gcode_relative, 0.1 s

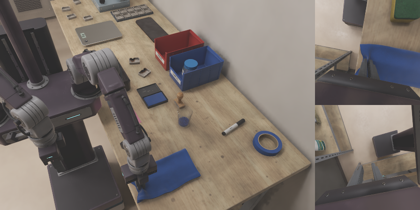R 366 4 153, 0 0 -100, -100 3 0, 30. L 491 235 18, 0 0 -100, 3 100 0, 7. Camera 872 110 893, -60 30 -74, 44 90 1

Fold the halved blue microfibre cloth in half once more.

T2 G91 G1 X0.0 Y0.0 Z0.0 A0.0 B0.0 C0.0 S5.7
